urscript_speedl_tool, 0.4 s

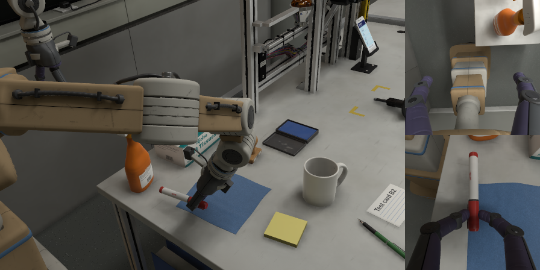R -69 645 689, -41 87 29, 57 -1 82, 11, tips 0 -12 145, 0 15 145. L -381 420 827, 0 100 0, 75 0 -66, 126, tips 0 75 146, 0 -74 147. Camera 693, -5 55 83, 100 9 0

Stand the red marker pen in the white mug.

speedl(in_tool([0.048, 0.046, -0.191, -0.03, -0.28, -0.16]), a=5) # right
rq_move(255) # right
set_thumb([0.000, 0.000, 0.000]) # right
set_index([0.000, 0.000, 0.000]) # right
speedl(in_tool([0.000, 0.000, 0.000, 0.00, 0.00, 0.00]), a=5) # left
rq_move(0) # left
set_thumb([0.000, 0.000, 0.000]) # left
set_index([0.000, 0.000, 0.000]) # left
